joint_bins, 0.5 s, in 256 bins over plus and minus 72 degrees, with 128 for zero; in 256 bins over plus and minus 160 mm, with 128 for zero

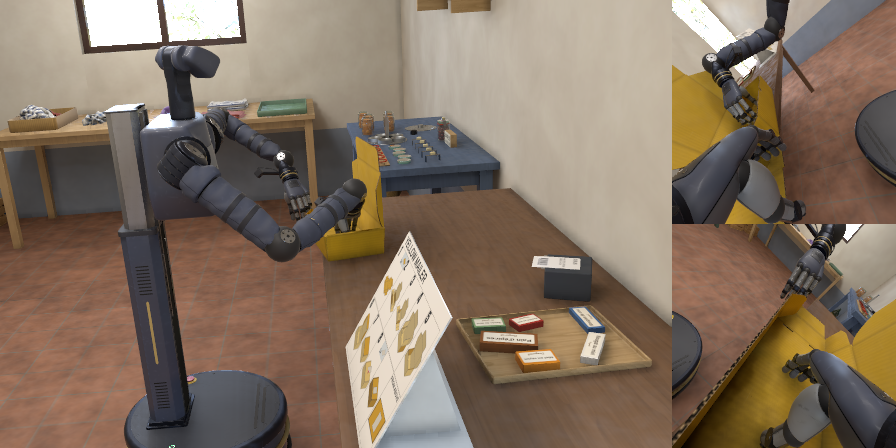R joints 47 16 -51 86 -106 81 129, 491 18 797, 1 1 -100, -19 98 1, 82, tips 15 -2 124, 21 95 126, 4 95 125, -13 97 121, -28 97 106. L joints 34 91 -64 125 115 -34 -66, 344 274 810, 8 -10 -99, -28 95 -12, 72, tips 15 -3 124, 21 -91 125, 4 -91 125, -12 -92 122, -27 -93 108. Torso joints 631. Base. Camera 386 -2010 1517, 4 95 -31, 100 -6 -6

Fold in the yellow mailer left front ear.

128 128 128 128 128 128 128 222 128 128 128 128 128 128 127 129 128 128 128 128 128 128 128 134 115 133 121 115 114 146 193 128 128 128 128 128 128 128 128 128 128 128 128 127 128 128 128 128 128 128
